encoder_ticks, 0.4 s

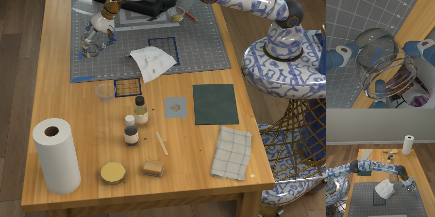R joints -2 61 -18 38 20 52 -7, 821 -45 94, 50 -2 -86, 86 -6 50, 67, tips 0 -39 145, 37 20 144, -38 21 145. Torso joints 526. Camera 700 1675 1353, -6 -72 -69, -99 11 -3
2024,2741,1846,2482,2273,2645,1971,67,0,-39,145,37,20,144,-38,21,145,526

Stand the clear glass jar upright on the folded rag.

1933,2553,1828,2745,2273,2595,1915,53,0,-21,140,6,8,133,-7,8,134,525
